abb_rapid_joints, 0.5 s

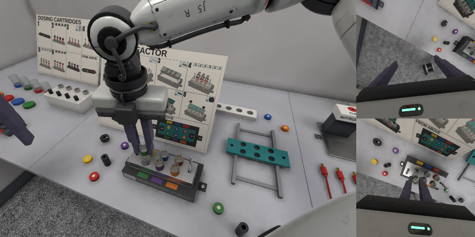R joints 123 21 -114 103 -62 75 103, 407 -64 121, -1 -1 -100, -51 -86 1, 21. L joints 109 41 -91 87 -76 101 -141, 495 225 186, 0 0 -100, -15 -99 0, 128. Torso joints 254. Base. Head -25 43. Camera 146 -35 449, 67 -31 -68, -42 -91 0
T_ROB_R: MoveAbsJ [122.9,20.8,-113.5,103.5,-61.5,74.7,102.7], vmax, fine, tool0;
T_ROB_R: g_MoveTo 21.4;
T_ROB_L: MoveAbsJ [109.2,41.0,-91.5,87.5,-75.8,101.5,-141.0], vmax, fine, tool0;
T_ROB_L: g_MoveTo 128.0;
Set_torso [254.1];
Set_base [0.0,0.0,0.0];
Set_head [-24.9,42.6];

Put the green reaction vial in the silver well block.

T_ROB_R: MoveAbsJ [122.3,20.7,-113.8,103.9,-62.1,73.8,103.1], vmax, fine, tool0;
T_ROB_R: g_MoveTo 0.0;
Set_base [0.1,-0.1,0.0];
